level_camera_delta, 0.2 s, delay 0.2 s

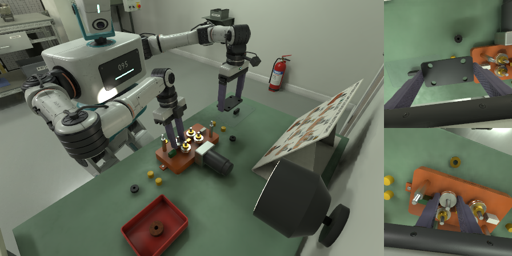R -59 524 551, 14 98 -10, 55 1 83, 38. L 154 429 687, 0 100 0, -69 0 -73, 111. Base. Camera 575, -1 64 77, 100 1 0

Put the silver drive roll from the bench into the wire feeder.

R500500500500500500515 L500499500500500500490 B500500500
